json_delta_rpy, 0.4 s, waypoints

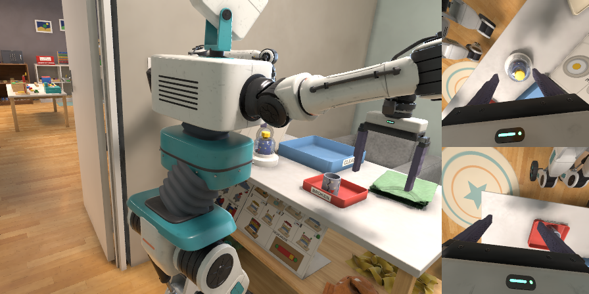R 300 -420 163, 0 0 -100, 14 99 0, 128. L 448 95 188, 1 0 -100, 74 67 0, 95. Base. Camera -518 -610 460, 68 66 -32, 71 -70 5

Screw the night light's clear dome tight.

{"right": {"position": {"x": 0.3, "y": -0.8, "z": 0.1}, "rotation": {"roll": -0.2, "pitch": -0.1, "yaw": 0.2}}, "left": {"position": {"x": -41.1, "y": 15.3, "z": 32.0}, "rotation": {"roll": 0.1, "pitch": 0.2, "yaw": 0.5}}}
